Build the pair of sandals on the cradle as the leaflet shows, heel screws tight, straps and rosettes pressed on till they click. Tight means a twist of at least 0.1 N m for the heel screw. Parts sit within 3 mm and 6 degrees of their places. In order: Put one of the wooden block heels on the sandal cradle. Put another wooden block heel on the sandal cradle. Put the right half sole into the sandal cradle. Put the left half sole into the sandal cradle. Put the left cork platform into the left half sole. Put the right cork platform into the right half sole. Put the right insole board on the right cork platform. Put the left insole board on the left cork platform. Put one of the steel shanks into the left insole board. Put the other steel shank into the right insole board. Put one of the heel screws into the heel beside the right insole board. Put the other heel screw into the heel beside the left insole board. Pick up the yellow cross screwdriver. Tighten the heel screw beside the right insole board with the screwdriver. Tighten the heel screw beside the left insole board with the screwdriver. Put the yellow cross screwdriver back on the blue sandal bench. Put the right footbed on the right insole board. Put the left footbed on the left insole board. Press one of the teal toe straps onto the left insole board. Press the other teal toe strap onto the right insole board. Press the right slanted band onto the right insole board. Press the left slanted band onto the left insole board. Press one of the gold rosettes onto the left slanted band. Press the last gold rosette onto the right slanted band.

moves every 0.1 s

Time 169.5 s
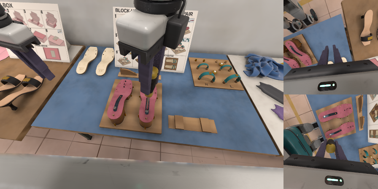C555 R509560298497600502554500584032e582505298 L415578321499600500404499528019e374522263 E503555

hold
hold
hold
hold
hold
hold
R500499500
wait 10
R500499500
hold
hold
hold
hold
R500501500
R500502500
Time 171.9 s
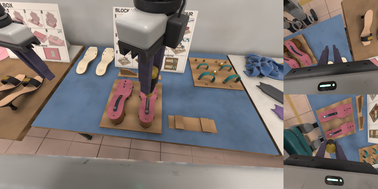C555 R509560298497600502554500584032e582505298 L415578321499600500404499528019e374522263 E503555

R500502500
R500501500
R500501500
R500502500
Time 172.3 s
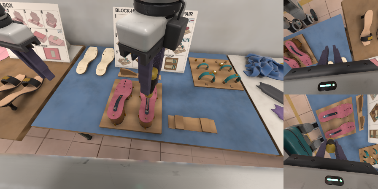C555 R509560298497600502554500584032e582506298 L415578321499600500404499528019e374522263 E503555

R500502500
R500502500
hold
R500501500
